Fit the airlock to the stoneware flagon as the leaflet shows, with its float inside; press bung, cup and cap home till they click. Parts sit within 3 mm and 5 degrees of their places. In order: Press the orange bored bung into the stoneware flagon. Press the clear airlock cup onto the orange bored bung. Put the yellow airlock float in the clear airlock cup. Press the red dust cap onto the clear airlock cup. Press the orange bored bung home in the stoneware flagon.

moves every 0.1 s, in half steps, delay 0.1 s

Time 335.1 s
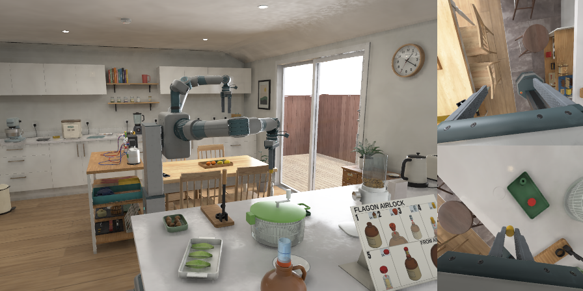C509 R580609689500600500453500412024e525538624 L516536878500600500535500406128e432476888

B498500500
B493500500
B486500500
B478499501
B470499501
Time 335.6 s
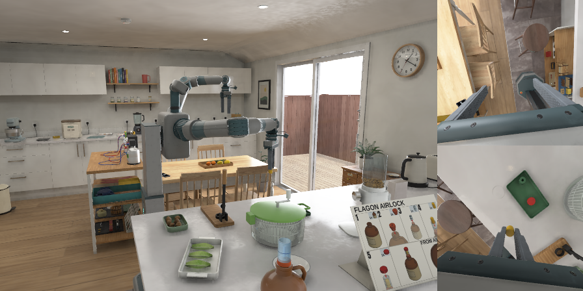C509 R578610689500600500453500412024e522538623 L515537878499600500535500406128e429476887

B463499501
B457499501
B451498501
B445498501
B441498501
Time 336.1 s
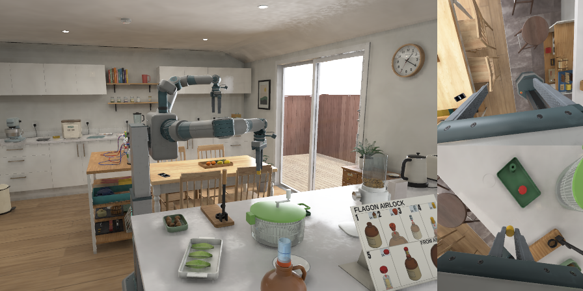C509 R557609681500600500454500411024e503538615 L493536870500600500536500407128e408476879

B437498502
B434498502
B432498502
B430498501
B429498501
